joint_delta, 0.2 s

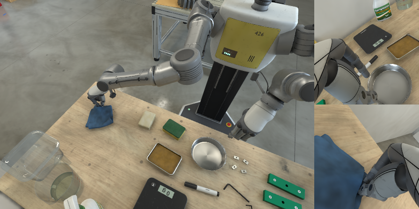R joints 97 4 128 90 -78 -35 -23, 589 -551 17, 0 0 -100, 48 -87 0, 0, tips 17 44 136, 17 59 136, 7 47 73, -10 44 65. L joints 100 63 -85 117 -106 58 -104, 550 71 194, -3 -17 -98, -98 21 0, 17, tips 15 -28 134, 16 -74 136, 7 -47 80, -11 -43 71. Torso joints 734. Camera 948 -49 759, -54 -26 -80, -44 90 1

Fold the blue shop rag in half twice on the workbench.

R500498500500496501507500t505538481i508461479m500500497r500501497 Lt500500500i500500500m500500500r500500500
